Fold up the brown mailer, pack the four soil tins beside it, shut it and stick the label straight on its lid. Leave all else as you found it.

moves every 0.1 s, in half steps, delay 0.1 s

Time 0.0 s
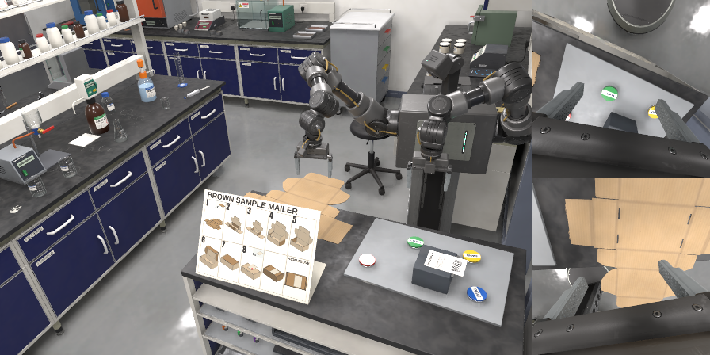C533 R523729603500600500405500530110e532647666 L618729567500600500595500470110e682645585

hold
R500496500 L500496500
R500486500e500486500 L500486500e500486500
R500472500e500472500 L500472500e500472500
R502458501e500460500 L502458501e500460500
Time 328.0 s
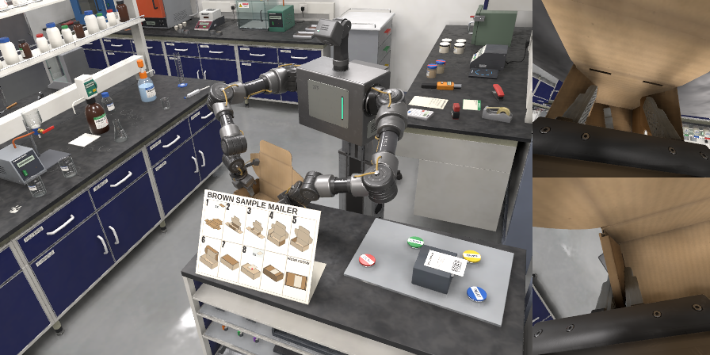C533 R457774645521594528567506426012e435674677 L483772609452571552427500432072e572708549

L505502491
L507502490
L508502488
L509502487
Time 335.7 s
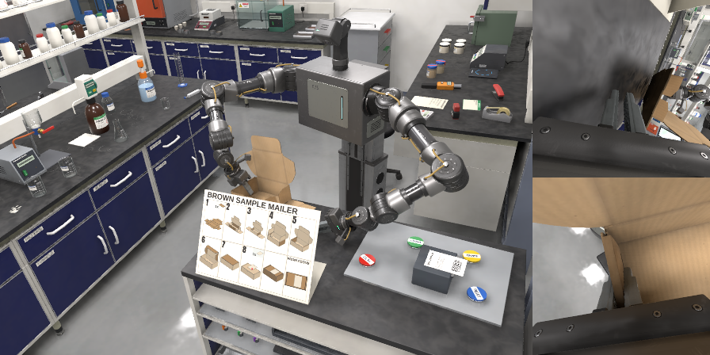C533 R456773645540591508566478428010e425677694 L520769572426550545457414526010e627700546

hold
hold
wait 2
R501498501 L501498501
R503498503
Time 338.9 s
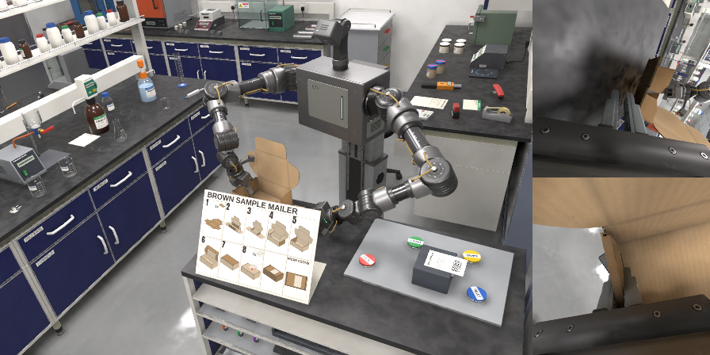C533 R456773645531593518567492426010e429675686 L511768582427550547458413527010e618703545

R503500500509500508500
R501500501510500510500
R500502500509500508500
R500502500509500508500
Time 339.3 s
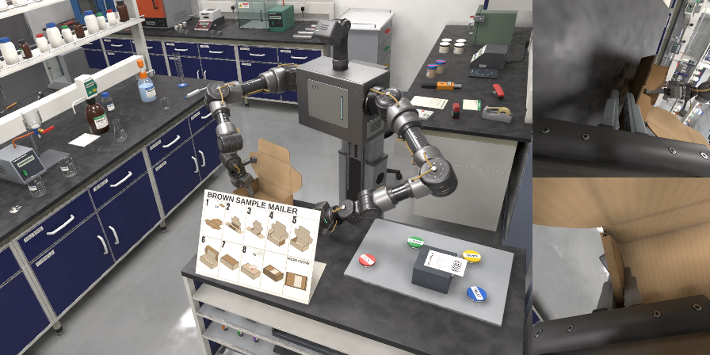C533 R457773645526594524567500426010e431674682 L511768582427550547458414527010e618703545

R500504500507498507500
R500504500507498507500
R501506501506500505500
R501506501506500505500
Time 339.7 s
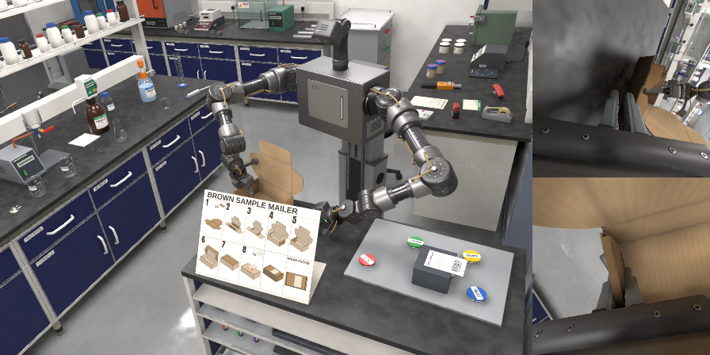C533 R456774645522594527567505426011e434674678 L511768582427550547458414527010e618703545

R500506500506500505500
hold
R500506500504498504500
hold
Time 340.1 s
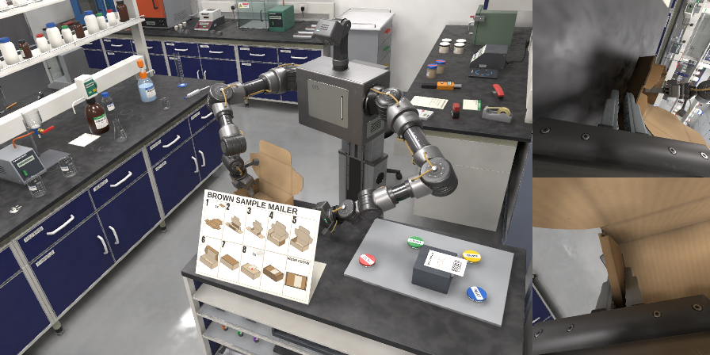C533 R456774645521594528567507426012e434674677 L511768582427550547458414527010e618703545

hold
L497498500500504500503
L494494503501506501511
L490490505501508501500
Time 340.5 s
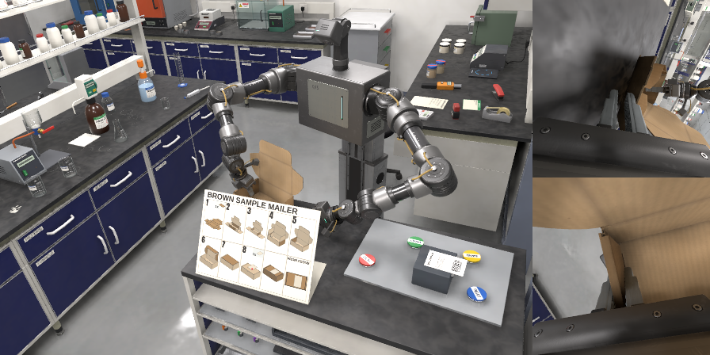C533 R456774645521594528567507426012e434674677 L511767582428550548459413528019e617703545

L489488506501510501512
L485486508501512501500
L482484511501512501510
L482482513500512500500
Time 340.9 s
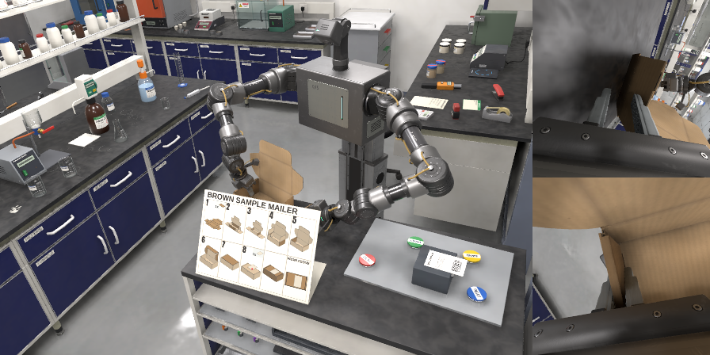C533 R456774645521594528567507426012e434674677 L508765584431549554462413530039e614702544

L482484513500510500509
L484488515501510499500
L481488515500510500507
L479490516499508499500
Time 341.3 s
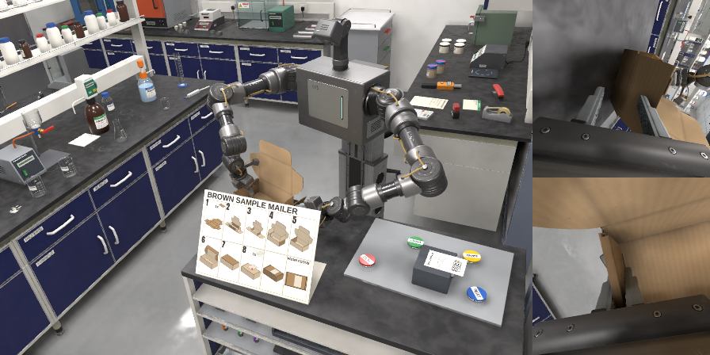C533 R456774645521594528567507426012e434674677 L505761587436549559464413533058e609701543

L481490518499508499506
L481492518499506499500
L481494518499506499503
L479496519499506499500
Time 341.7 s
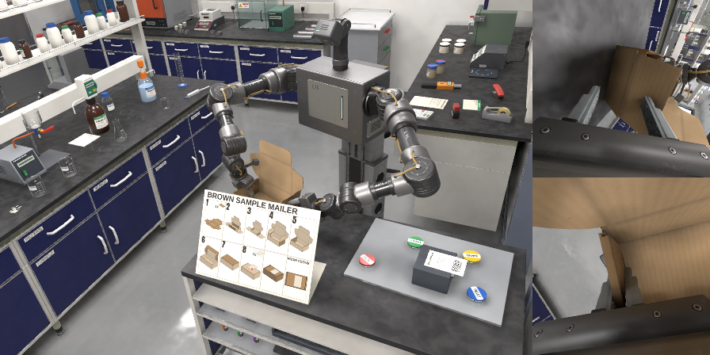C533 R456774645521594528567507426012e434674677 L501759590439550562465413536067e603700542

L481496518498504496500
R501506501 L481496518497502494500
L481496518496500496500e472488498
L481496518496500496500
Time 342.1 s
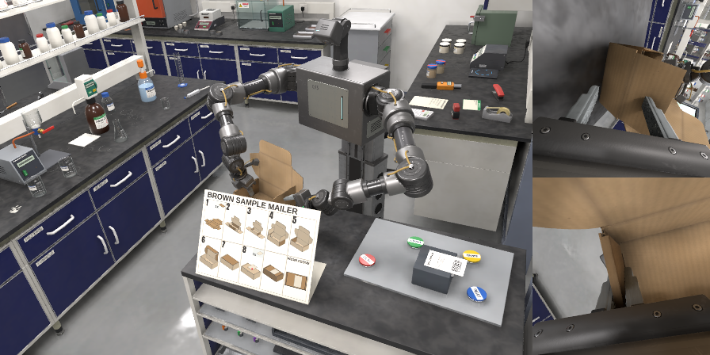C533 R456774645521594528567507426012e434674677 L497758594442552563464415538067e598700542

L482498519494500495505
L482498519494500495500
L482500519496500496500
L481500518496500496497
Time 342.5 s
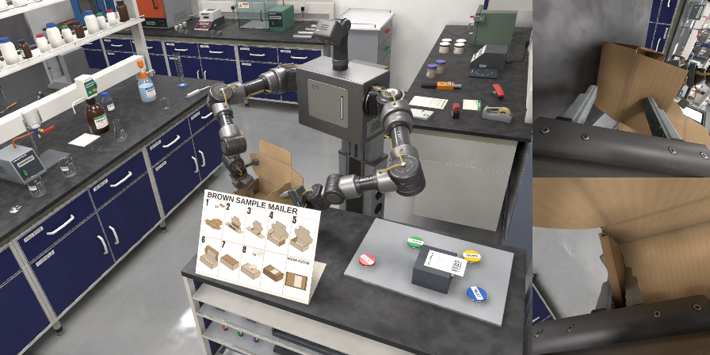C533 R456774645521594528567507426012e434674677 L493758598444556561461417541072e592698542

L482500516494500495500
L485502516
L485502516496500496500
L488500513
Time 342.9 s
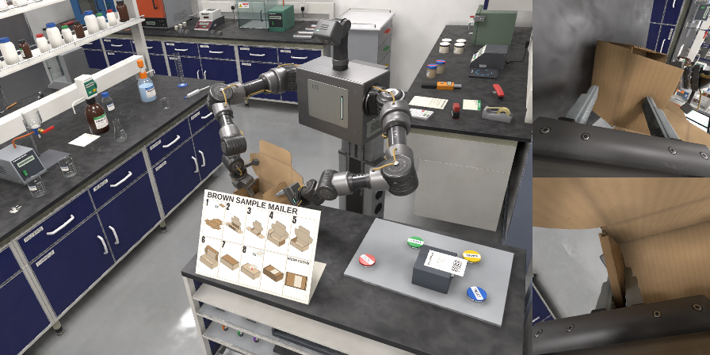C533 R456774645521594528567507426012e434674677 L490758602446560559459420544069e586697543

L492500509
L496500504
hold
hold
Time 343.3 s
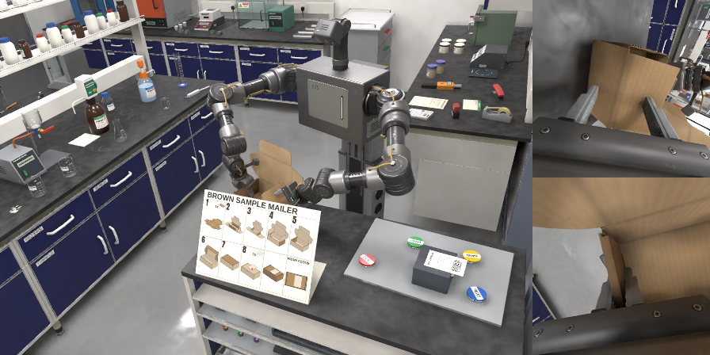C533 R456774645521594528567507426012e434674677 L489758603446561558458421544069e584697543

L499500501
L497500503499500499500
L496502504
L496504504
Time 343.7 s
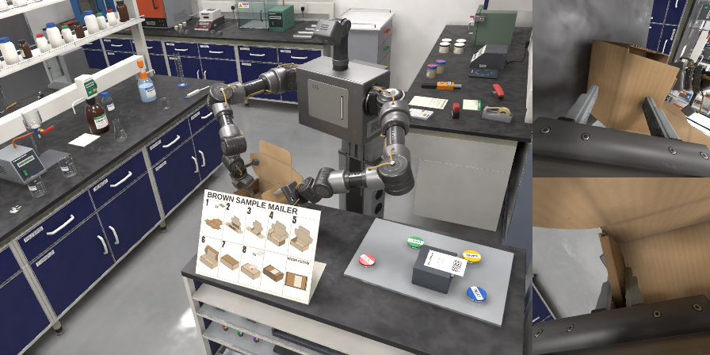C533 R456774645521594528567507426012e434674677 L489758603446562558458421545069e583697543

L495508506
L495510506499500499500
L493512507497500497500
L495512506496502496500
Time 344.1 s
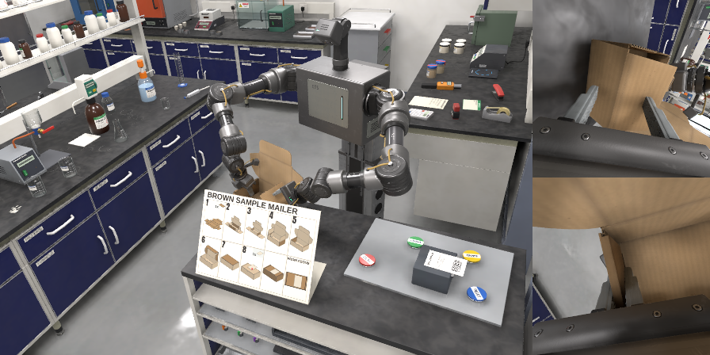C533 R456774645521594528567507426012e434674677 L488759604447562557457422545070e582698544

L496514504494502495503
L497514503491500492500
L499514501490500490495
L499510501490500490496
